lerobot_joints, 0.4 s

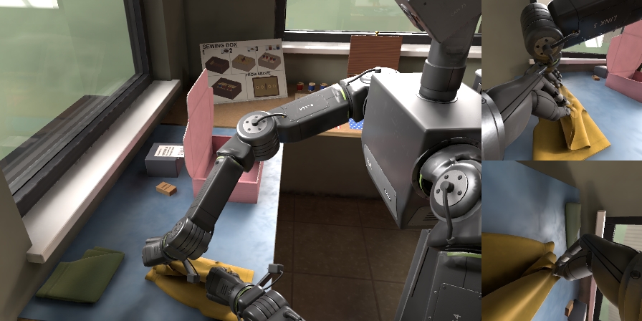R joints 76 -4 -110 54 -137 80 -125, 606 -32 53, -5 -63 -78, 99 8 -13, 1, tips 13 30 106, 15 43 106, 4 43 106, -11 38 102, -23 40 92. L joints 27 51 -61 111 54 -12 46, 451 48 91, -3 -78 -62, -94 24 -26, 0, tips 12 -29 105, 17 -41 105, 5 -43 107, -11 -39 102, -23 -40 92. Torso joints 724. Base. Camera 422 642 753, -1 -85 -52, -100 2 -1
{"right_j1.pos": 75.7, "right_j2.pos": -4.3, "right_j3.pos": -110.0, "right_j4.pos": 53.8, "right_j5.pos": -136.6, "right_j6.pos": 80.4, "right_j7.pos": -125.4, "right_grip.pos": 1, "right_thumb_x.pos": 13.2, "right_thumb_y.pos": 29.6, "right_thumb_z.pos": 105.5, "right_index_x.pos": 15.4, "right_index_y.pos": 43.0, "right_index_z.pos": 105.6, "right_middle_x.pos": 3.6, "right_middle_y.pos": 42.6, "right_middle_z.pos": 106.0, "right_ring_x.pos": -10.5, "right_ring_y.pos": 38.5, "right_ring_z.pos": 101.7, "right_little_x.pos": -22.8, "right_little_y.pos": 40.2, "right_little_z.pos": 92.2, "left_j1.pos": 27.1, "left_j2.pos": 50.8, "left_j3.pos": -60.6, "left_j4.pos": 111.5, "left_j5.pos": 53.9, "left_j6.pos": -11.8, "left_j7.pos": 45.5, "left_grip.pos": 0, "left_thumb_x.pos": 11.9, "left_thumb_y.pos": -29.4, "left_thumb_z.pos": 105.2, "left_index_x.pos": 17.5, "left_index_y.pos": -41.3, "left_index_z.pos": 105.2, "left_middle_x.pos": 4.5, "left_middle_y.pos": -43.1, "left_middle_z.pos": 106.6, "left_ring_x.pos": -10.9, "left_ring_y.pos": -38.8, "left_ring_z.pos": 102.3, "left_little_x.pos": -22.7, "left_little_y.pos": -39.8, "left_little_z.pos": 92.1, "t1.pos": 723.6, "forward.pos": 0.0, "left.pos": 0.0, "turn_left.pos": 0.0}

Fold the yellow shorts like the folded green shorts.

{"right_j1.pos": 79.7, "right_j2.pos": -1.3, "right_j3.pos": -113.9, "right_j4.pos": 59.4, "right_j5.pos": -131.6, "right_j6.pos": 82.0, "right_j7.pos": -120.3, "right_grip.pos": 0, "right_thumb_x.pos": 15.7, "right_thumb_y.pos": 56.4, "right_thumb_z.pos": 94.3, "right_index_x.pos": 16.5, "right_index_y.pos": 28.7, "right_index_z.pos": 99.6, "right_middle_x.pos": 3.8, "right_middle_y.pos": 35.0, "right_middle_z.pos": 102.0, "right_ring_x.pos": -10.5, "right_ring_y.pos": 38.3, "right_ring_z.pos": 101.6, "right_little_x.pos": -22.7, "right_little_y.pos": 40.1, "right_little_z.pos": 92.2, "left_j1.pos": 10.4, "left_j2.pos": 39.1, "left_j3.pos": -42.4, "left_j4.pos": 117.0, "left_j5.pos": 36.4, "left_j6.pos": -22.9, "left_j7.pos": 55.9, "left_grip.pos": 0, "left_thumb_x.pos": 14.9, "left_thumb_y.pos": -54.9, "left_thumb_z.pos": 94.1, "left_index_x.pos": 15.8, "left_index_y.pos": -26.6, "left_index_z.pos": 98.6, "left_middle_x.pos": 4.1, "left_middle_y.pos": -35.7, "left_middle_z.pos": 102.4, "left_ring_x.pos": -10.5, "left_ring_y.pos": -38.5, "left_ring_z.pos": 102.6, "left_little_x.pos": -22.7, "left_little_y.pos": -39.8, "left_little_z.pos": 92.1, "t1.pos": 721.8, "forward.pos": 0.1, "left.pos": 0.2, "turn_left.pos": 0.0}
